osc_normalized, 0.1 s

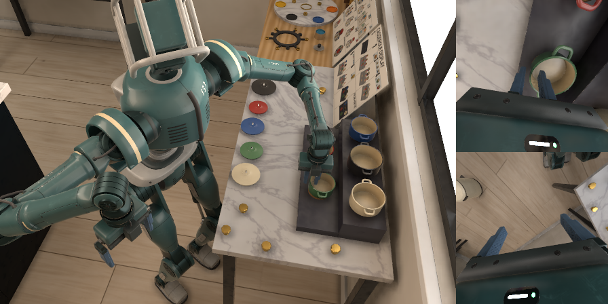R 275 -381 369, 0 0 -100, 0 100 0, 110. L 429 265 85, 0 0 -100, 85 53 0, 26. Base. Camera 737 -598 1216, -41 52 -75, 78 63 1

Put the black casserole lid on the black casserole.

[0.000, 0.000, 0.011, 0.000, 0.000, 0.000, -1.00, 0.000, 0.000, 0.012, 0.000, 0.000, 0.000, 0.53, 0.000, 0.000, 0.000]
